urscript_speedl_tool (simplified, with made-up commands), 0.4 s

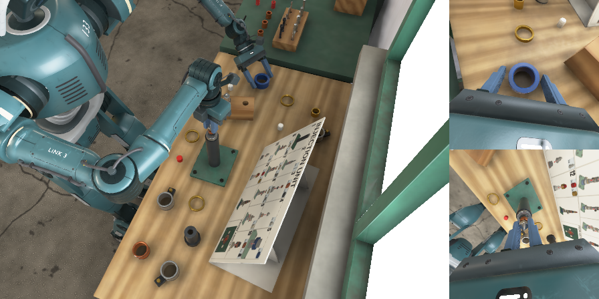R -57 810 560, 0 100 0, 80 0 -60, 16. L 117 1011 907, 47 67 -58, -78 1 -62, 73. Base. Camera 1032, -2 86 51, 100 2 0

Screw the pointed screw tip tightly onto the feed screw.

right: speedl(in_tool([0.000, 0.000, 0.000, 0.00, -0.02, 1.97]), a=5)
right: rq_move(255)
left: speedl(in_tool([0.000, 0.000, 0.000, 0.00, 0.00, 0.00]), a=5)
left: rq_move(86)
set_base([0.000, 0.000, 0.000])
